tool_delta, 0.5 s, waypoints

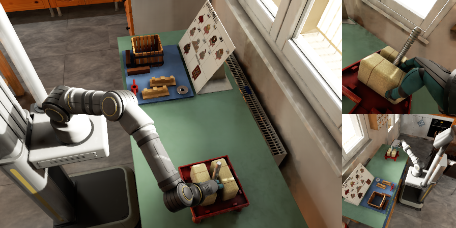R 127 868 373, 2 95 30, 96 -11 27, 58, tips 13 3 104, 18 74 105, 4 73 105. Base. Camera 987, 1 78 63, 100 -1 0

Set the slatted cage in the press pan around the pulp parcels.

R500501449500500500499t500501500i500499500m500501500 B500500500
